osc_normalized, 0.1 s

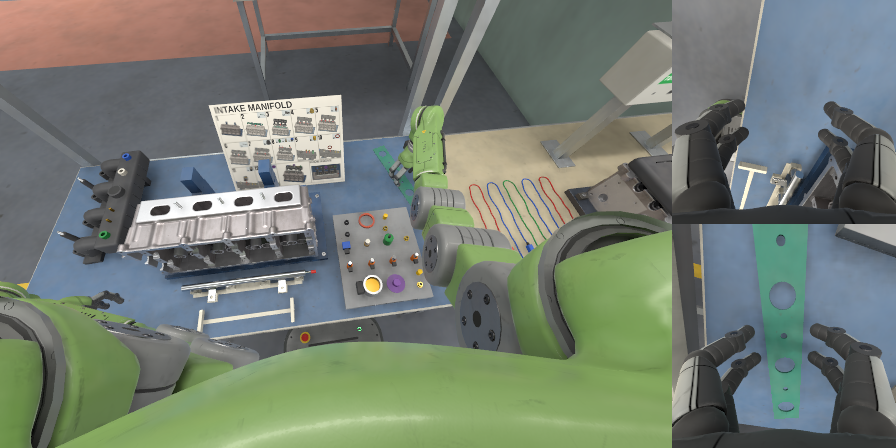R 622 -349 18, -1 0 -100, -27 96 0, 61, tips 18 -40 147, 18 37 147, -18 37 147, -18 -37 147. L 232 570 67, 0 0 -100, 96 27 0, 88, tips 18 52 147, 18 -52 147, -18 -52 147, -18 52 147. Base. Camera 96 -8 748, 45 -6 -89, -14 -99 0

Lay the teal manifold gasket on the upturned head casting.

[0.000, 0.000, 0.000, 0.000, 0.000, 0.000, 0.19, 0.000, -0.034, 0.005, 0.000, 0.094, 0.017, 0.000, 0.094, 0.017, 0.000, -0.094, 0.017, 0.000, 0.000, 0.000, 0.000, 0.000, 0.000, -0.40, 0.000, 0.000, 0.000, 0.000, 0.000, 0.000, 0.000, 0.000, 0.000, 0.000, 0.000, 0.000, 0.000, 0.000, 0.000]
